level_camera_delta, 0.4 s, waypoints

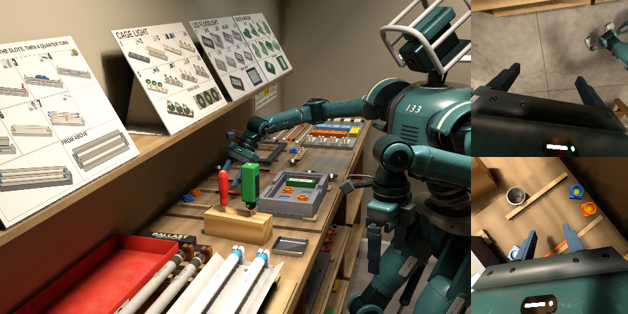R -37 592 1703, -50 82 -28, -68 -17 71, 52. L 286 492 945, 1 100 0, 62 0 78, 110. Base. Camera 675, -1 29 96, 100 2 0

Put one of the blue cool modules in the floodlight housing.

R362526507488528485500 L500500500 B500500500
